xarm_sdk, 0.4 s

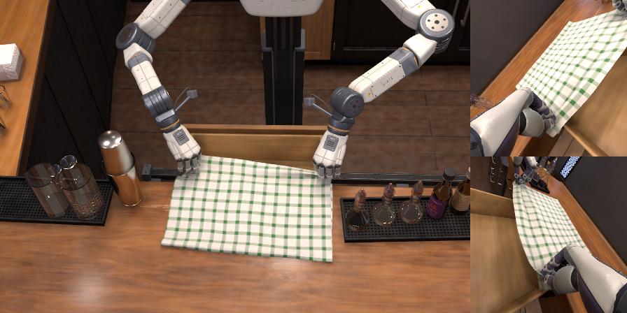R 605 -253 1070, 0 0 -100, 74 67 0, 0, tips 14 44 123, 24 52 126, 4 49 124, -13 47 122, -28 49 109. L 628 125 1073, 0 0 -100, -91 42 0, 0, tips 15 -42 124, 21 -49 125, 4 -51 126, -13 -46 121, -27 -49 109. Base. Camera 1639 40 2453, -61 -10 -79, -7 100 -7
right.set_servo_cartesian([604.6, -252.8, 1070.2, 179.9, 0.2, 132.2])
right.set_gripper_position(0)
right.move_thumb(13.7, 44.3, 123.3)
right.move_index(23.5, 51.9, 126.1)
right.move_middle(4.0, 48.8, 124.3)
right.move_ring(-12.6, 46.9, 121.6)
right.move_little(-27.9, 49.4, 109.4)
left.set_servo_cartesian([628.3, 124.9, 1073.2, -179.9, -0.2, -114.8])
left.set_gripper_position(0)
left.move_thumb(14.7, -42.0, 124.4)
left.move_index(20.5, -49.2, 125.2)
left.move_middle(3.8, -51.1, 126.2)
left.move_ring(-12.8, -46.3, 121.4)
left.move_little(-27.5, -49.1, 109.2)
base.move(0.0, 0.0, 0.0)

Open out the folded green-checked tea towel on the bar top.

right.move_thumb(17.2, 63.7, 114.5)
right.move_index(20.2, 38.5, 120.6)
right.move_middle(4.6, 45.2, 121.9)
right.move_ring(-12.5, 46.7, 121.1)
right.move_little(-27.9, 50.2, 109.4)
left.set_servo_cartesian([628.2, 125.0, 1073.3, -179.9, -0.1, -114.8])
left.set_gripper_position(3)
left.move_thumb(17.9, -64.0, 114.9)
left.move_index(19.8, -35.7, 119.2)
left.move_middle(4.6, -43.0, 122.1)
left.move_little(-27.5, -49.8, 109.2)
base.move(0.0, -0.1, 0.0)
